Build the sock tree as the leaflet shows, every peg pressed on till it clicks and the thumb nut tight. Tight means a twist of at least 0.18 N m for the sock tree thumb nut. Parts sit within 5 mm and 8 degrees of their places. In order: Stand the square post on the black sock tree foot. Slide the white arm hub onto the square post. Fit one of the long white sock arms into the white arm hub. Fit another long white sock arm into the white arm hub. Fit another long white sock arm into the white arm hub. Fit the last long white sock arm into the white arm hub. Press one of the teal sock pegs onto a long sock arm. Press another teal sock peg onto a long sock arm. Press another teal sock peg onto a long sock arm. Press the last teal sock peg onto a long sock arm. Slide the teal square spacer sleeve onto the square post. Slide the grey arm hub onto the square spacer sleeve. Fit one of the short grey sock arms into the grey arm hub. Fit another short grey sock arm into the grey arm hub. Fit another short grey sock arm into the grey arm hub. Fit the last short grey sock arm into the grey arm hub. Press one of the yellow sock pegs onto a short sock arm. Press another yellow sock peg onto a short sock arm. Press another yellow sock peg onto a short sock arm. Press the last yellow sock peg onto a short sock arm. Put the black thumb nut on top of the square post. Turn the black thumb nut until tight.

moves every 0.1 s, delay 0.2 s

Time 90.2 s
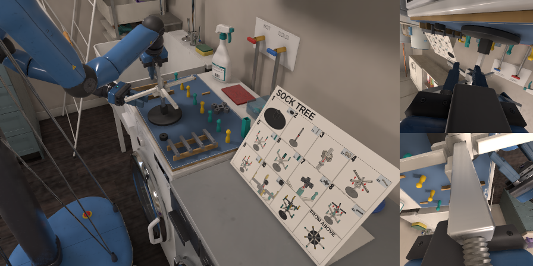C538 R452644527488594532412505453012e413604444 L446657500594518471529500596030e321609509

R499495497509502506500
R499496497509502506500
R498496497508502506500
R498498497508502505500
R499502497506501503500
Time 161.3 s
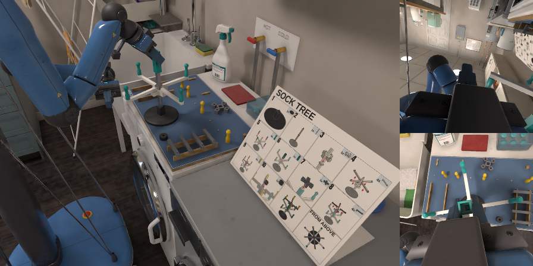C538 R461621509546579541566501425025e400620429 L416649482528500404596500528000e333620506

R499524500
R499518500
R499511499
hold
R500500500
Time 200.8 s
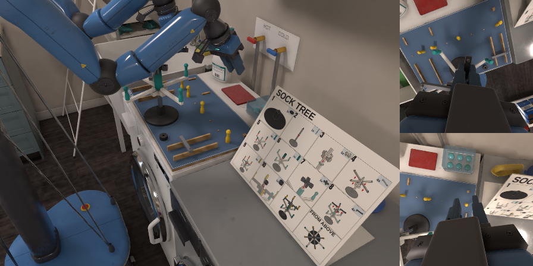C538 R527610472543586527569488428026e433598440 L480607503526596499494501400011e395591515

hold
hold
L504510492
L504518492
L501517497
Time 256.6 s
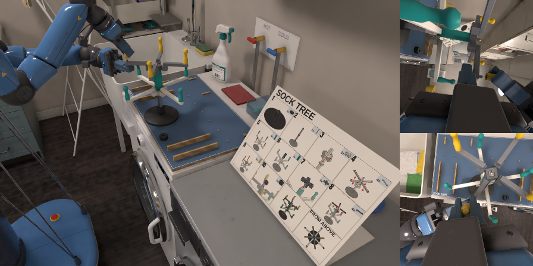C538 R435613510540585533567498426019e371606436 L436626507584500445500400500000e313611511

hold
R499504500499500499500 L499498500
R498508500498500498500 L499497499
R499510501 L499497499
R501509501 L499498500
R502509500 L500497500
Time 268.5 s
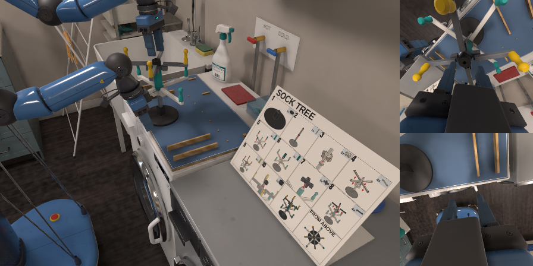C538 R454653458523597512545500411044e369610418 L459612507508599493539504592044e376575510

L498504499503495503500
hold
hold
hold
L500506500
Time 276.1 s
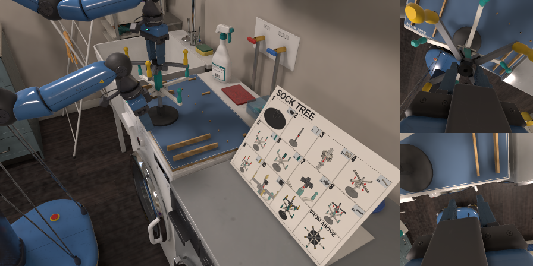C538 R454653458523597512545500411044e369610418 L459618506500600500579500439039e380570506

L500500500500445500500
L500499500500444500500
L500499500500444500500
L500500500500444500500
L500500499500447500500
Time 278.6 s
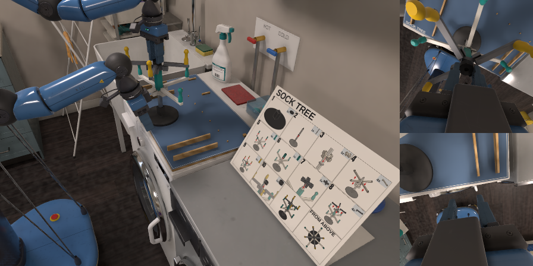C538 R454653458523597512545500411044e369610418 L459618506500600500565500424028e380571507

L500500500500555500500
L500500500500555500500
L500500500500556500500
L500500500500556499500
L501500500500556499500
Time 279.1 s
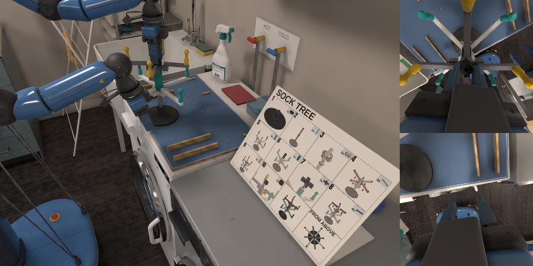C538 R454653458523597512545500411044e369610418 L459618506499600500465499406028e380570507

L501500500501556500500
L501499500501556499500
L500499500500556499500
L500499500500556499500
L500499500500555499500
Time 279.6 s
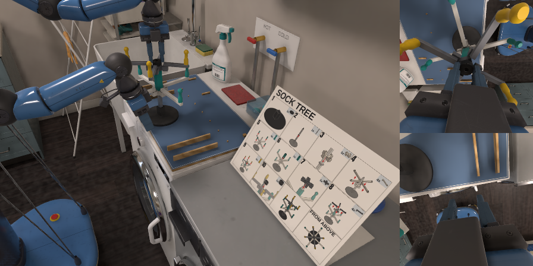C538 R454653458523597512545500411044e369610418 L459618506499600500401500486028e380570507

L500499499500556500500
L500499499500556500500
L499500500500554500500
L499499501500543500500
L500499501500529500515
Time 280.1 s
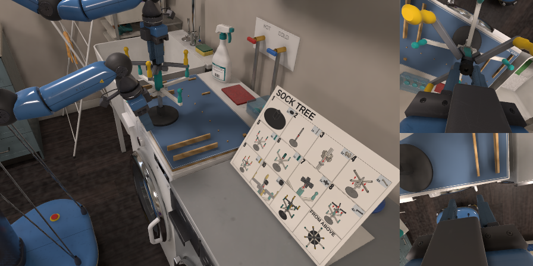C538 R454653458523597512545500411044e369610418 L459619506500600500440500580028e380570506

L500499500500515500511
hold
hold
hold
hold
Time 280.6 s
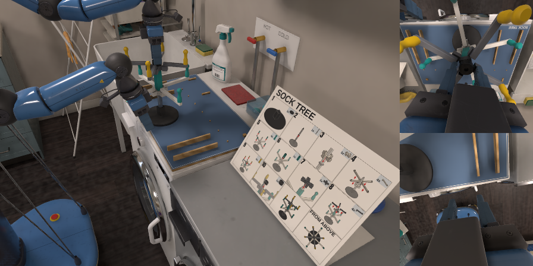C538 R454653458523597512545500411044e369610418 L459618507500600500473500596043e380570507

L500500500500496500500
L500500500500476500500
L499500501500455500500
L499499500500446500500
L499499500500445500500
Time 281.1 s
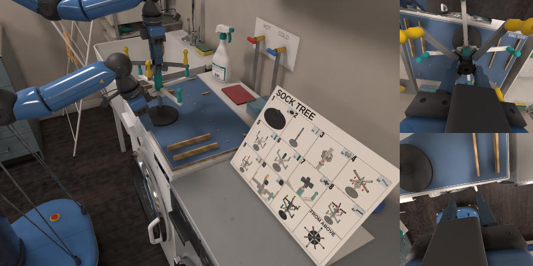C538 R454653458523597512545500411044e369610418 L459618506500600500450500586039e380570507

L500499500500445500500
L500500500500444500500
L500500500500444500500
L500500500500444500500
L500500500500444500500
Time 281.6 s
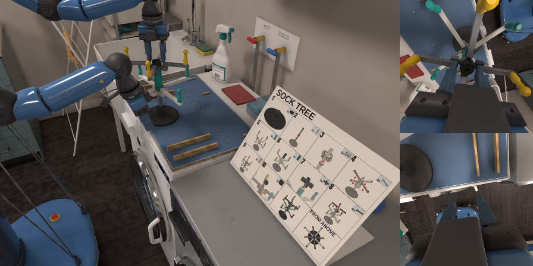C538 R454653458523597512545500411044e369610418 L459618507500600500400500498039e380571507

L499499500500445500500
L499499500500445500500
L499500500500444500500
L500500500500444500500
L500500499500444500500
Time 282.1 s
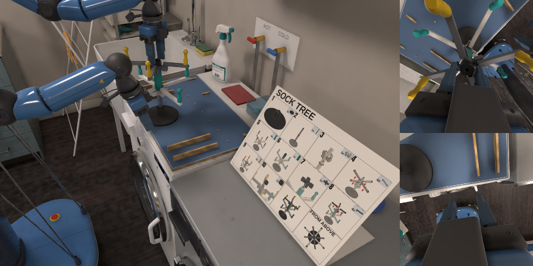C538 R454653458523597512545500411044e369610418 L459618507500600500454500411039e380571507

L500500500499444500500
L500500500499445500500
L500499500500445500500
L500499500500444500500
L500499500500444500500
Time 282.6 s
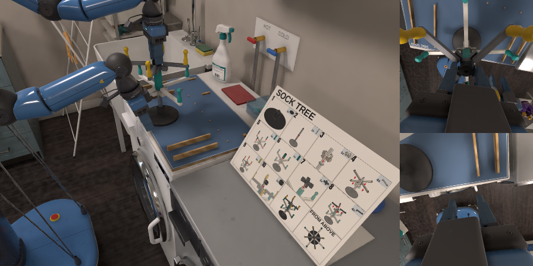C538 R454653458523597512545500411044e369610418 L459618507500600500555500417039e380570507

L500500500500444500500
L500500500500444500500
L500499500500444500500
L500499500500445500500
L499499499500445500500
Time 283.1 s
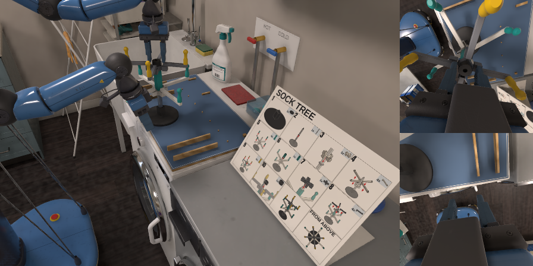C538 R454653458523597512545500411044e369610418 L459618507500600500600500509039e380570507

L499500499500444500500
L500500500500446500500
L500500500500457500500
L500499500500471500461
L499499500500485500500
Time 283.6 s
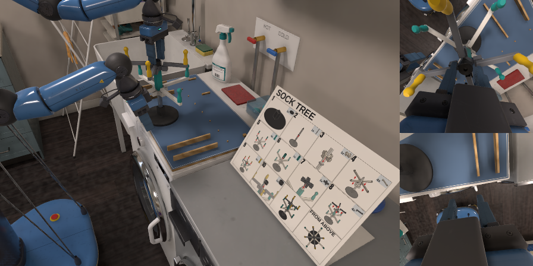C538 R454653458523597512545500411044e369610418 L459618507500600500544500590039e380570507

hold
hold
L500500500
hold
hold
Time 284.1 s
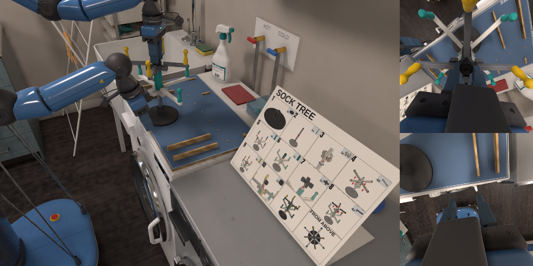C538 R454653458523597512545500411044e369610418 L459618507500600500525500597028e380570507

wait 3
L500501500
hold
hold
L500501500500524500500
L500501500500547500500
L500502500500555500500
L500502500500556500500
L500502500500557500500
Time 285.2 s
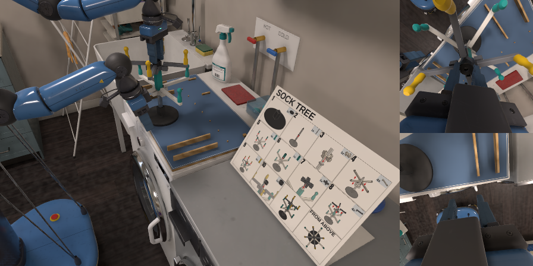C538 R454653458523597512545500411044e369610418 L459618506500600500557500582028e380570507

L500502501500557500500
L500502501500556500500
L500502501500556499500
L500502501500557499500
L500502501500557500500
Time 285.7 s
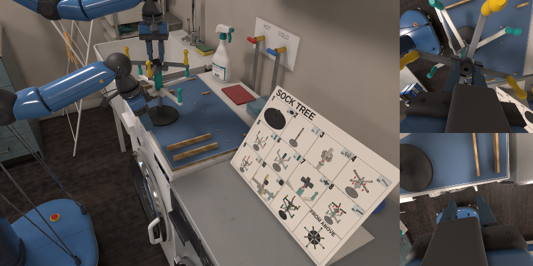C538 R454653458523597512545500411044e369610418 L459618506500600500599500490028e380570507

L501501501500556500500
L501501500500556500500
L500501500501557500500
L500502500501557499500
L500502500500556500500
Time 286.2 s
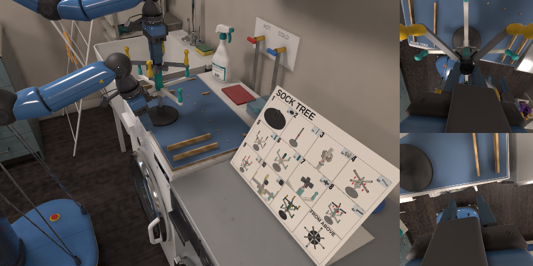C538 R454653458523597512545500411044e369610418 L459618506500600499539499408028e380570507

L500502500500556500500
L500502500500556500500
L500502500500556500500
L500502500501556500500
L500502500501556500500
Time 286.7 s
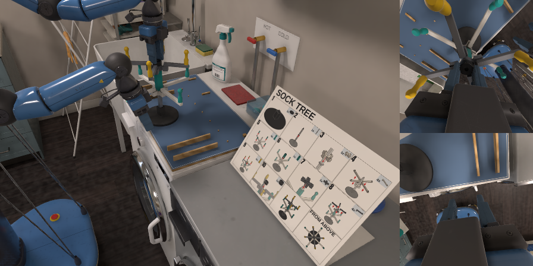C538 R454653458523597512545500411044e369610418 L459618506500600500438500422028e380570507

L501502500500557500500
L501502500500557500500
L500502500500556499500
L500502500500556499500
L500502500500556500500
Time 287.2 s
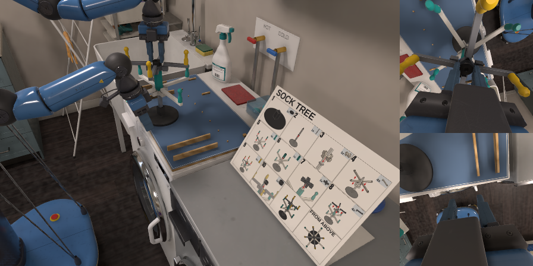C538 R454653458523597512545500411044e369610418 L459618506499600500402499518028e380570507

L500502500500554500500
L500502500500543500500
L500502501500530500514
L500502501500516500511
hold
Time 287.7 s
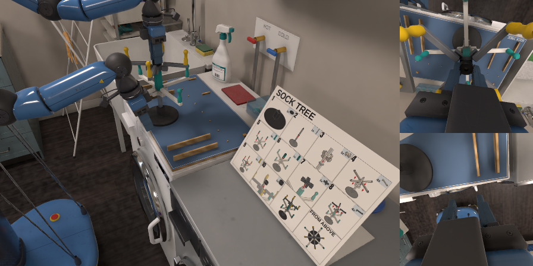C538 R454653458523597512545500411044e369610418 L459618506500600500460500591028e380570507

L500502500500501500500
hold
hold
L499499500500496500500
L499499500500476500500
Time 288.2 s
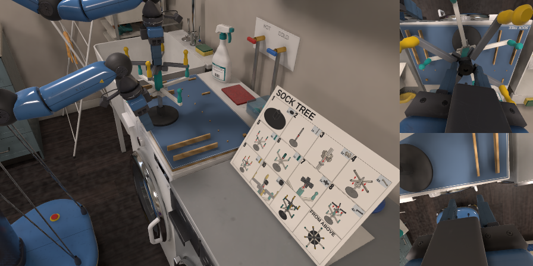C538 R454653458523597512545500411044e369610418 L459619506500600500473500596039e380570507

L500499500500455500500
L500499500500447500500
L500499501500445500500
L500499501501444500500
L500500500501444500500
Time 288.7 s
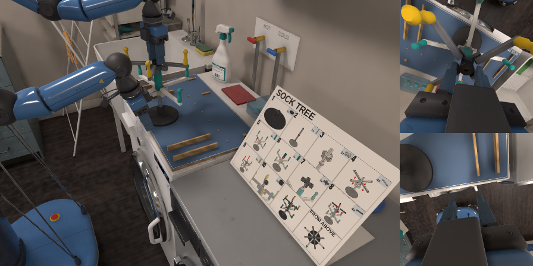C538 R454653458523597512545500411044e369610418 L459619506500600500426500567039e380570507

L500500499500444500500
L499499500500444500500
L500499500500444500500
L500500500500445500500
L500500500500445500500
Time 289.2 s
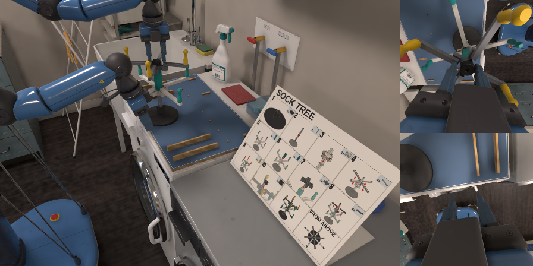C538 R454653458523597512545500411044e369610418 L459619507500600500406500466039e380570507

L499499500500444500500
L499499500500444500500
L500500500500444500500
L500500500500444500500
L500500499500445500500
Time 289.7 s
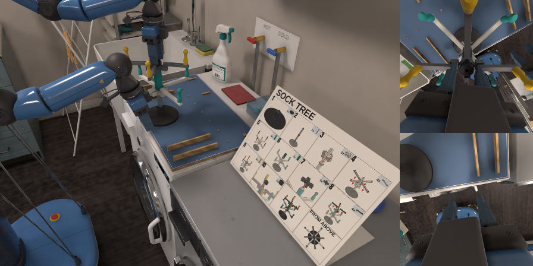C538 R454653458523597512545500411044e369610418 L459618507500600500484500401039e380570507

L499500499500445500500
L499499499500444500500
L500499500500444500500
L500499500500444499500
L500500501500444499500
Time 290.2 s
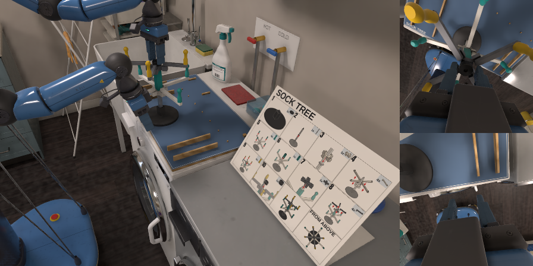C538 R454653458523597512545500411044e369610418 L459619506499600500579500439039e380570507

L499500500500445500500
L499500500500445500500
L500500500500444500500
L500500500500444500500
L500499500500446500500
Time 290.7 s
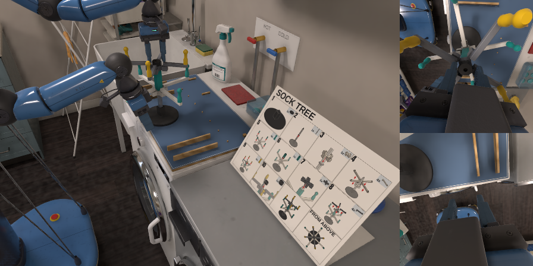C538 R454653458523597512545500411044e369610418 L459618506500600500592500540039e380571507

L500500500500457500500
L500500500500471500461
L500499500500485500500
hold
hold
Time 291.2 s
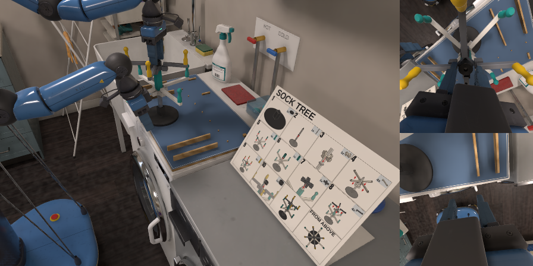C538 R454653458523597512545500411044e369610418 L459619507500600500529500596039e380570507

hold
hold
hold
hold
L499500500500524500500
L499500500500547500500
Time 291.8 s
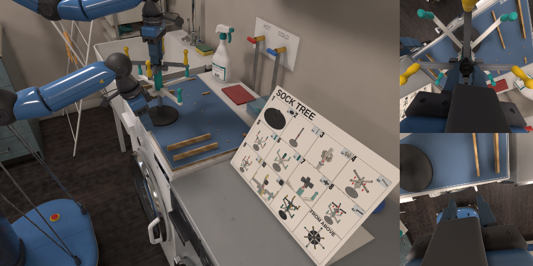C538 R454653458523597512545500411044e369610418 L459618507500600500525500597028e380570507

L499500500500555500500
L500500500500556500500
L500500500500556500500
L500500501500555500500
L500500501500555500500
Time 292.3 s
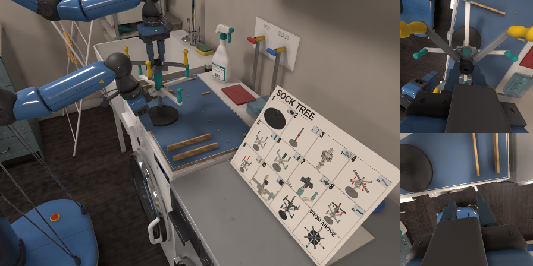C538 R454653458523597512545500411044e369610418 L459619506500600500591500541028e380570507

L500500501500556500500
L500500501500556500500
L500500501500556500500
L500500500500556500500
L500500499500556500500
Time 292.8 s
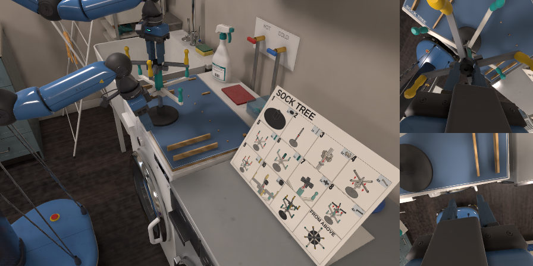C538 R454653458523597512545500411044e369610418 L459619507500600500580500440028e380570507

L500501499500556500500
L500501500501556500500
L499501500501556500500
L499501500500556500500
L500501500500555500500
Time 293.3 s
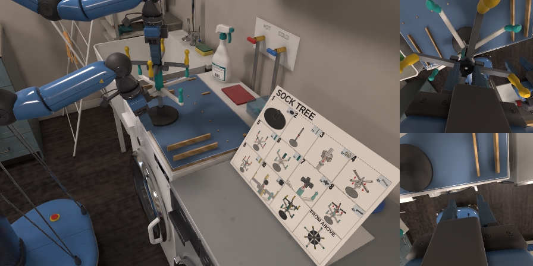C538 R454653458523597512545500411044e369610418 L459619506500600500485500401028e380570507

L500501500500555500500
L500501500501556500500
L500500500501556500500
L500500500500556500500
L500500500500556500500
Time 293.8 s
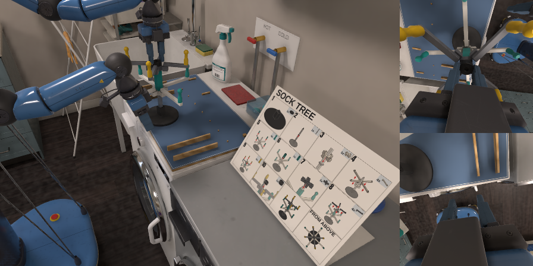C538 R454653458523597512545500411044e369610418 L459619506500600500406500465028e380570507

L500500500500556500500
L500500500500556500500
L500500500500556500500
L500500500500553500500
L500500500500542500500
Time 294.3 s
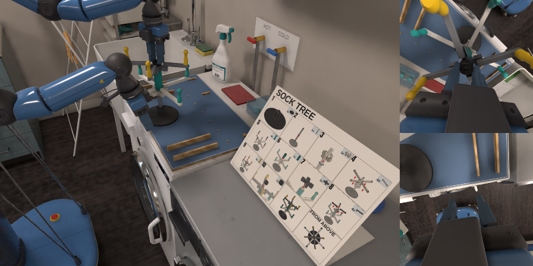C538 R454653458523597512545500411044e369610418 L459619506500600500425500566028e380570507

L500500500500529500514
L499500501500516500511
hold
L500500500
L500499499500496500500
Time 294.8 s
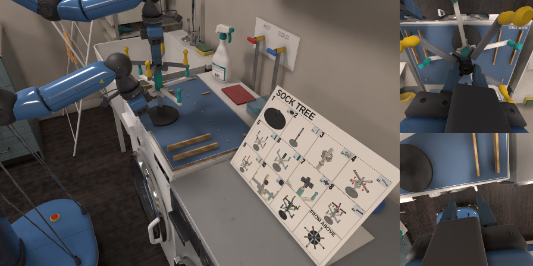C538 R454653458523597512545500411044e369610418 L459619507500600500474500596037e380571507

L500499500500476500500
L500499500500454500500
L500499500500444500500
L499500500500443500500
L499500500500443500500
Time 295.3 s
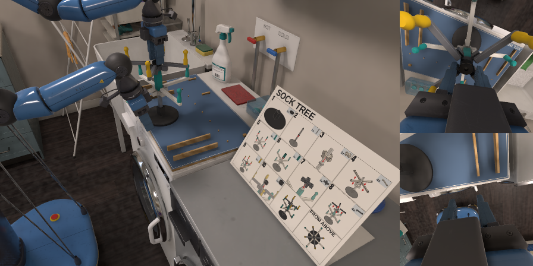C538 R454653458523597512545500411044e369610418 L459619507500600500432500574039e380570507

L500500499500443500500
L500500499500443500500
L500500500500443500500
L499499501500443500500
L499499501500443500500
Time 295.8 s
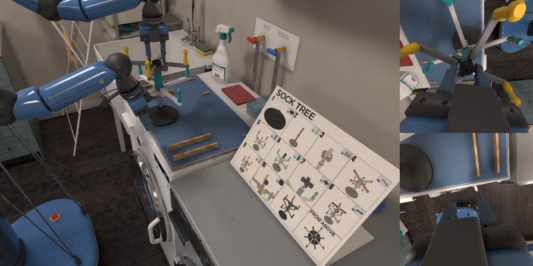C538 R454653458523597512545500411044e369610418 L459619506500600500404500473039e380571507

L499500500500443500500
L500500500500443500500
L500500500500442500500
L500500500500443500500
L499500500500443500500
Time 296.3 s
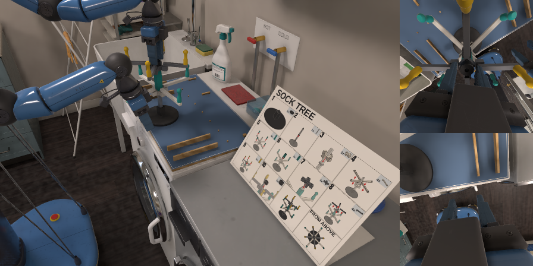C538 R454653458523597512545500411044e369610418 L459619507500600500480500402039e380571507

L499499500500443500500
L500499500499443500500
L500499500499443500500
L500500500500443500500
L500500499500443500500
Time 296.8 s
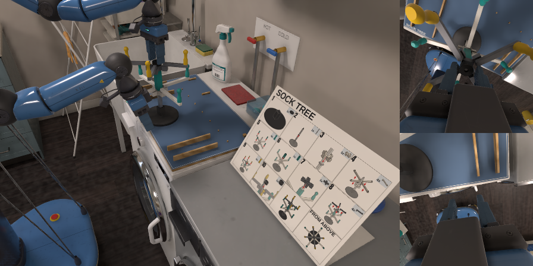C538 R454653458523597512545500411044e369610418 L459619507500600500578500437039e380571507

L500500499500443500500
L500500500500445500500
L500499500500456500500
L500499500500470500500
L500499500500484500500
